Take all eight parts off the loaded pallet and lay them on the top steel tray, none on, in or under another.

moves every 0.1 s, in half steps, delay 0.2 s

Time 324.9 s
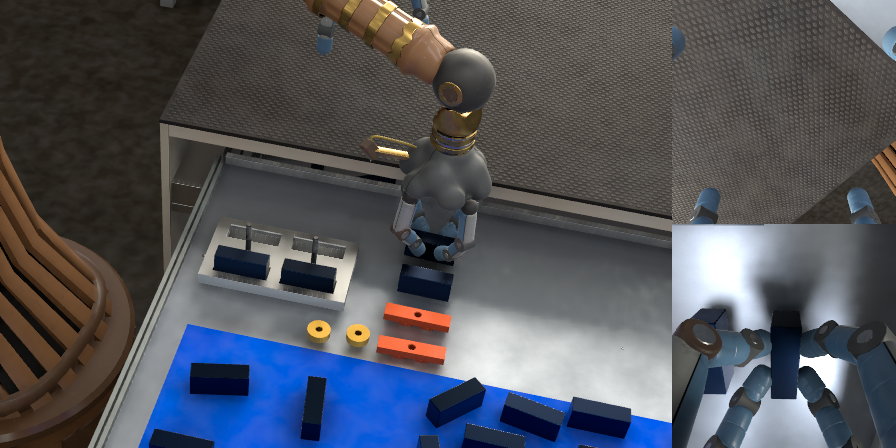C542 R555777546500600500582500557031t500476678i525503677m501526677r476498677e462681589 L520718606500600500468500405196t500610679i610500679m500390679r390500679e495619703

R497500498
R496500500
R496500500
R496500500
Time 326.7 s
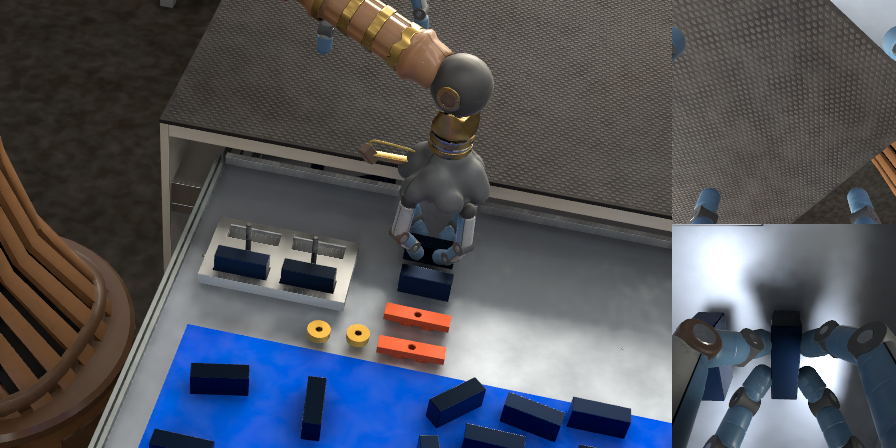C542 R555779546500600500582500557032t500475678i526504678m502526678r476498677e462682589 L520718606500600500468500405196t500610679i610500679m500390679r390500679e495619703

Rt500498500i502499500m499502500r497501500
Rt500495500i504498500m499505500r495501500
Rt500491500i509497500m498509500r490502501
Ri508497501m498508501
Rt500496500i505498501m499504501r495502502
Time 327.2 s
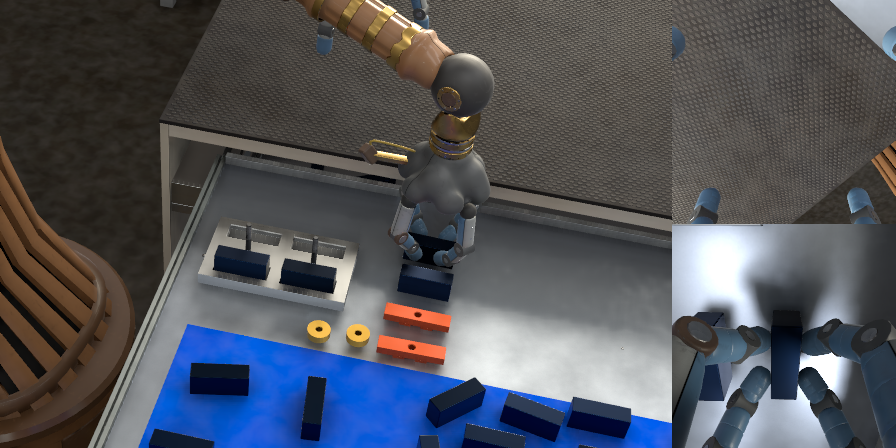C542 R555779546500600500582500557038t500471679i529504678m502529678r473497677e462682588 L520718606500600500468500405196t500610679i610500679m500390679r390500679e495619703

Ri501499501r498501501
hold
hold
R496490500
R496482500
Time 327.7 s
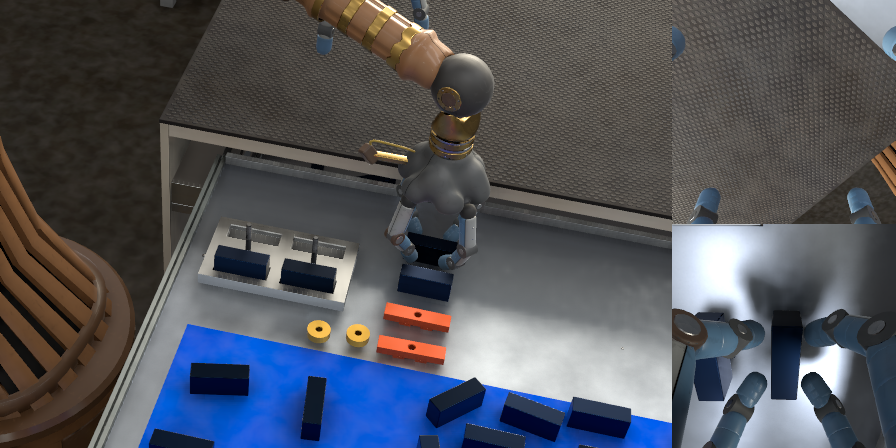C542 R555779546500600500582500557052t500464679i536500679m500536679r464500679e462682588 L520718606500600500468500405196t500610679i610500679m500390679r390500679e495619703

R497470498
R495460497
R492446498
R485440493
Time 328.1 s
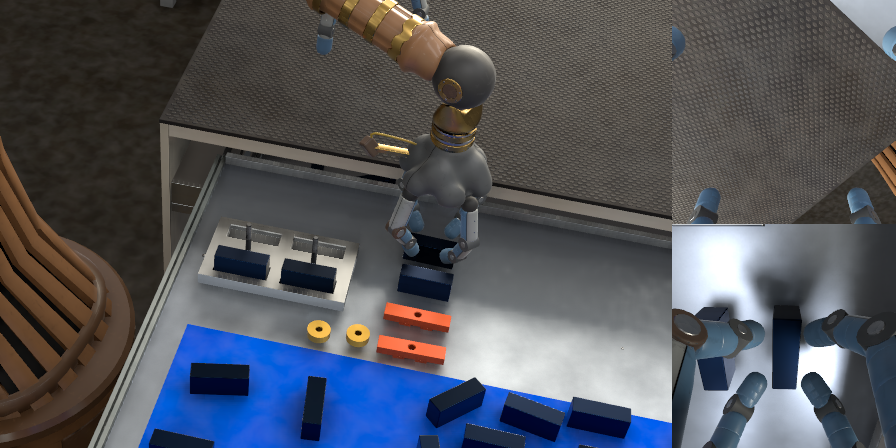C542 R555776545500600500583500556052t500464679i536500679m500536679r464500679e462680590 L520718606500600500468500405196t500610679i610500679m500390679r390500679e495619703

R466444486
R447460479
R434476474
R427490469
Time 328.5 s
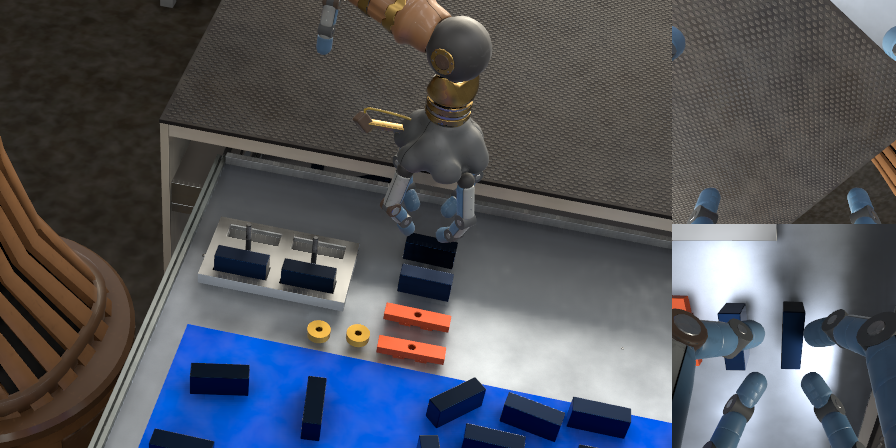C542 R550763543501600500582499557052t500464679i536500679m500536679r464500679e462673597 L520718606500600500468500405196t500610679i610500679m500390679r390500679e495619703

R427498467
R427498467
R425498466
R423498465
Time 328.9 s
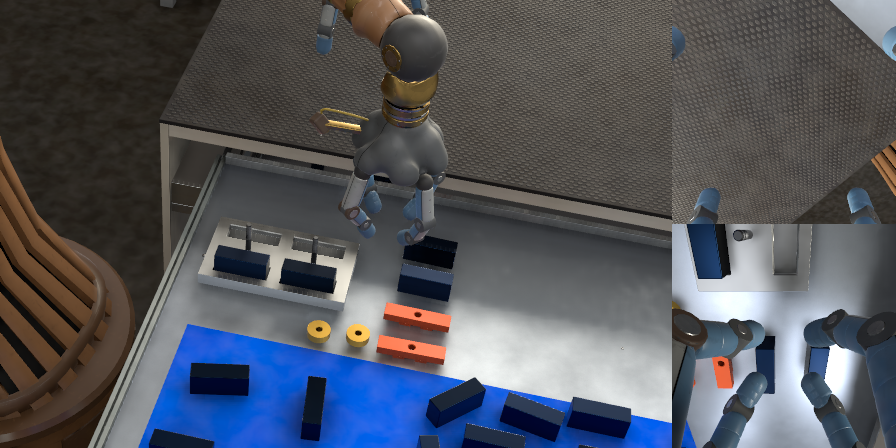C542 R537761538501600500582499557052t500464679i536500679m500536679r464500679e460669607 L520718606500600500468500405196t500610679i610500679m500390679r390500679e495619703

R425500466
R428500468
R434506469
R444516473
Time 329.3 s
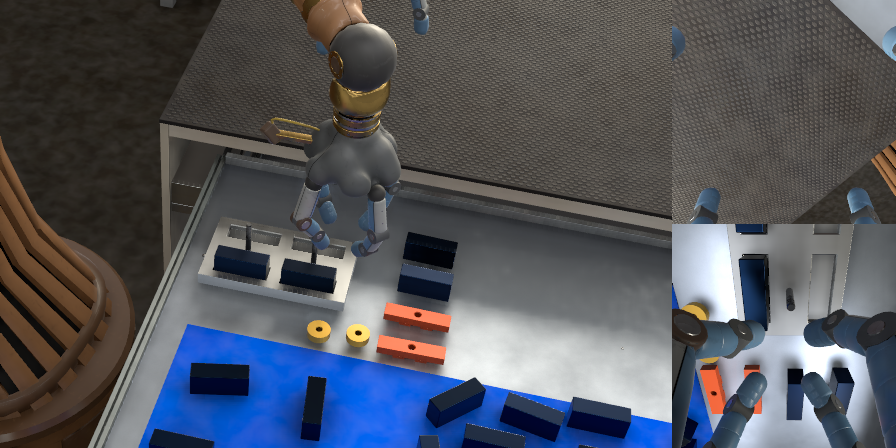C542 R519761530501600500582499557052t500464679i536500679m500536679r464500679e458668612 L520718606500600500468500405196t500610679i610500679m500390679r390500679e495619703

R466528484
R487534494
R497530498
R498520499
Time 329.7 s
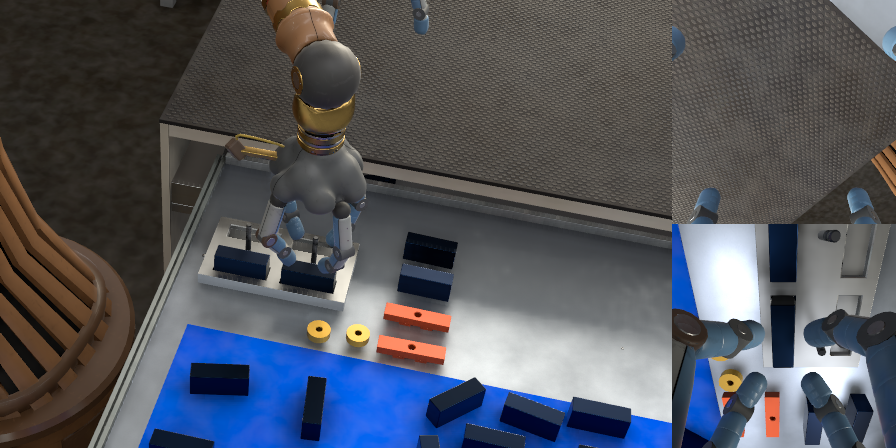C542 R510765525501600500582499557052t500464679i536500679m500536679r464500679e458669613 L520718606500600500468500405196t500610679i610500679m500390679r390500679e495619703

R498508499
hold
hold
hold
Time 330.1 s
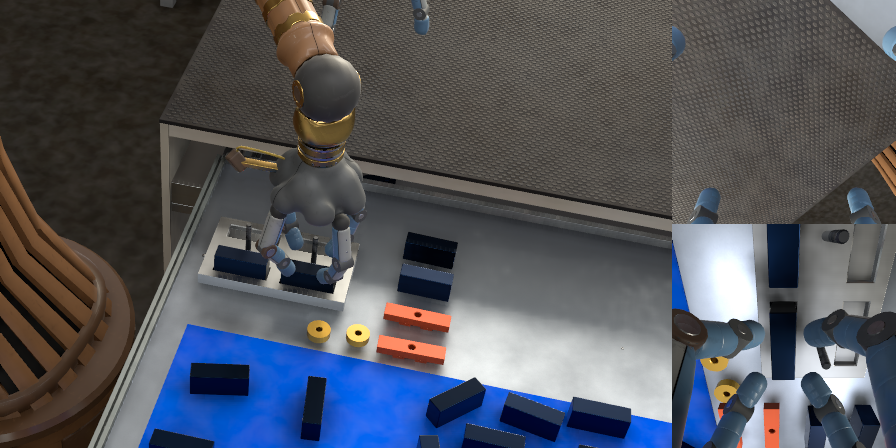C542 R510769525500600500582500557052t500464679i536500679m500536679r464500679e458672612 L520718606500600500468500405196t500610679i610500679m500390679r390500679e495619703

hold
hold
hold
R498498499
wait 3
R498504499
R498508499
R497514498
R497518498
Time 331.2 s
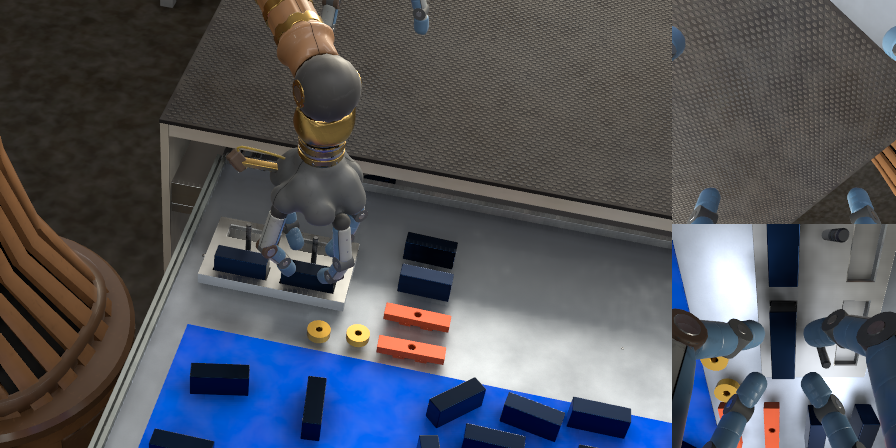C542 R510770525500600500582500557052t500464679i536500679m500536679r464500679e458672612 L520718606500600500468500405196t500610679i610500679m500390679r390500679e495619703

R497520498
R496518500
R496516500
R496510500
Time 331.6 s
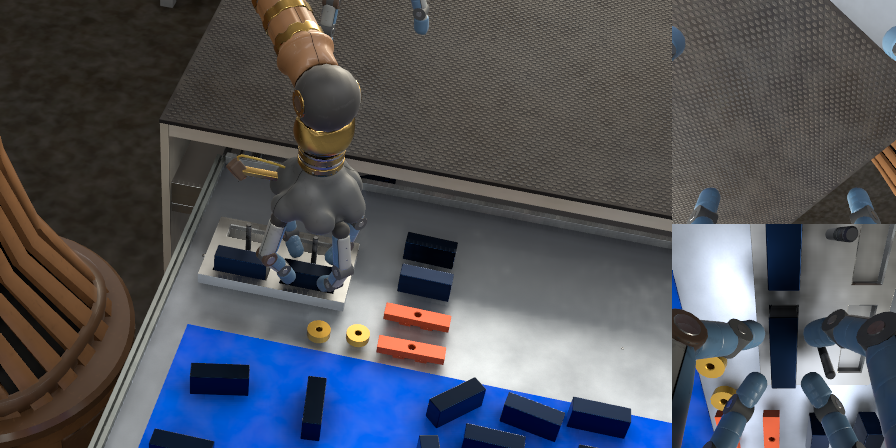C542 R511773525500600500582500557052t500464679i536500679m500536679r464500679e458674611 L520718606500600500468500405196t500610679i610500679m500390679r390500679e495619703

R497504498
hold
hold
Rt500502500i497500500m500498500r502500500
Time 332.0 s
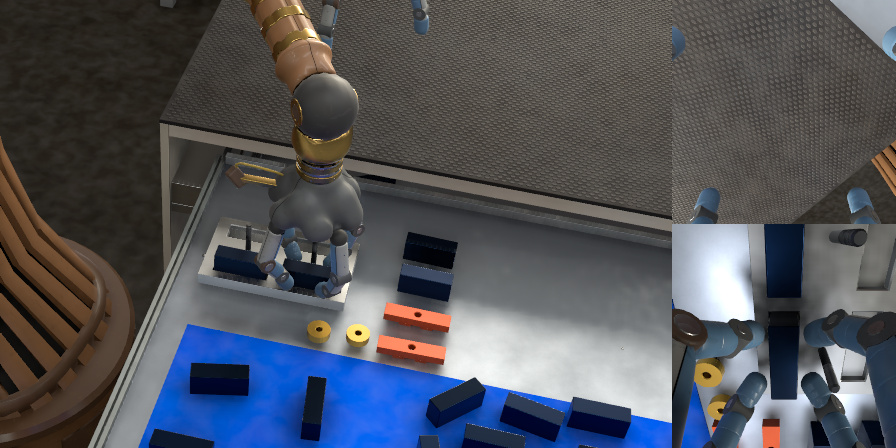C542 R510776525500600500583500557052t500464679i536500679m500536679r464500679e458676611 L520718606500600500468500405196t500610679i610500679m500390679r390500679e495619703

Rt500505500i495500500m500496500r505500500
Ri495500500m500496500
Rt500505500i494500500m500496500r505500500
Rt500504500i494500500m500495500r505500500
Rt500504500i494500500r505500500
Rt500499500i499499499m500495500r505500500
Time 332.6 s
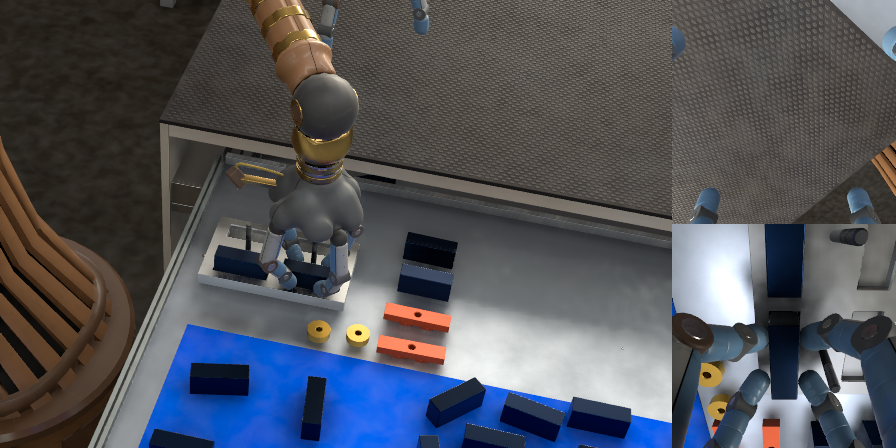C542 R510776525500600500582500557044t500469679i531500679m500532679r469500679e458676611 L520718606500600500468500405196t500610679i610500679m500390679r390500679e495619703

Rt500503498i495499497m500496498r504501498
Rt500509496i486499493m499489494r511501494
Rt500515493i479499489m499482490r519501489
Rt500515493i478499489m498481490r520501489
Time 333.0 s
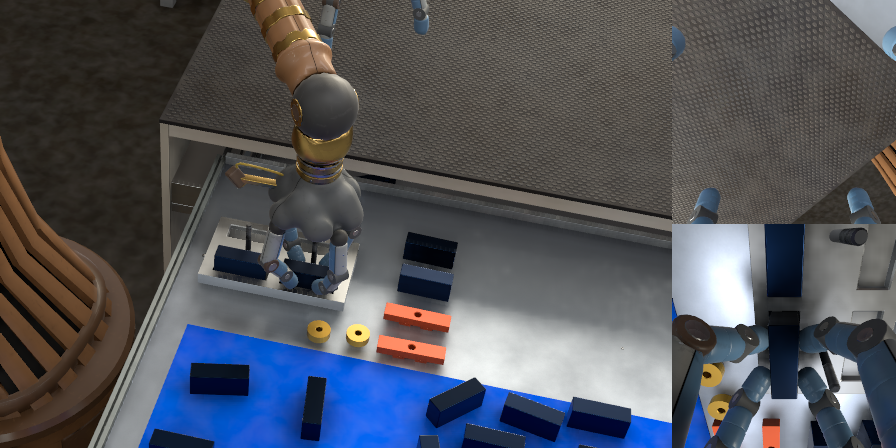C542 R510776525500600500582500557037t500471678i528501679m501528679r473499679e458676611 L520718606500600500468500405196t500610679i610500679m500390679r390500679e495619703

Ri480496489
Ri481494490r515505492
Ri482493491m495484492r515506493
Ri482492491r515507493
hold
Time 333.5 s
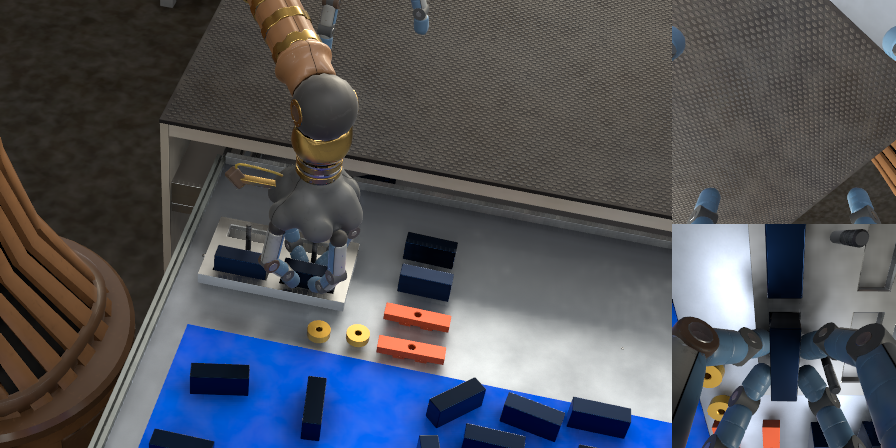C542 R510776525500600500582500557031t500474678i524504677m503525677r477496676e458676611 L520718606500600500468500405196t500610679i610500679m500390679r390500679e495619703

R498494499i481491490r515508492
R498492499
R498488499i481490490m494484492
R497486498
R497486498i481489490r515509492
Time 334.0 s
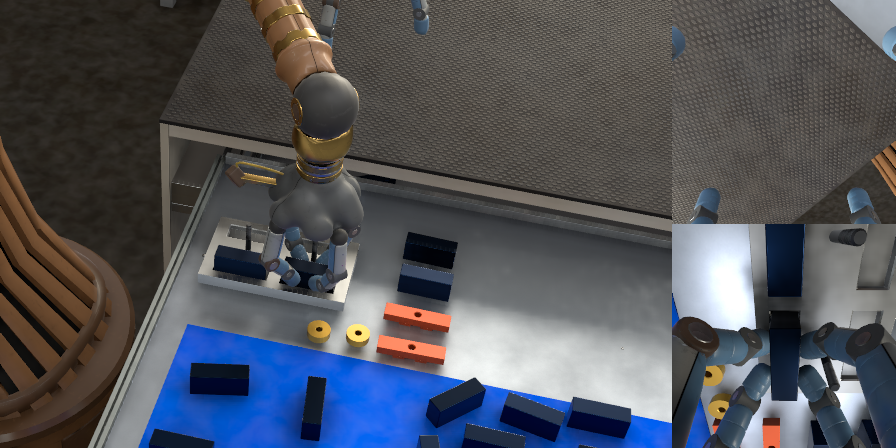C542 R510775525500600500582500557031t500474678i524504677m503525677r477497677e458675611 L520718606500600500468500405196t500610679i610500679m500390679r390500679e495619703

R498488499
R497492501i482487490m493484492r515510492
hold
R497496498
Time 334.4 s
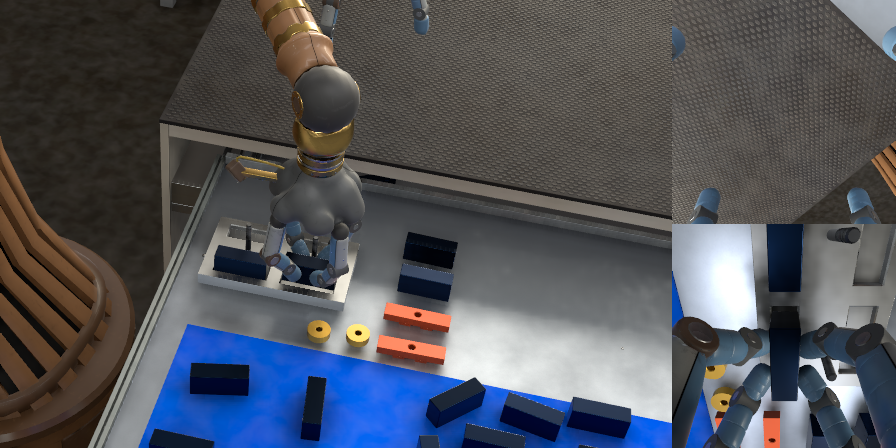C542 R510773525500600500582500557031t500474678i524504677m503525677r477497677e458674611 L520718606500600500468500405196t500610679i610500679m500390679r390500679e495619703

Ri481486490m492484492r515511492
R497498498
hold
hold
R496498500t501513493i481486489m491484491r514512492
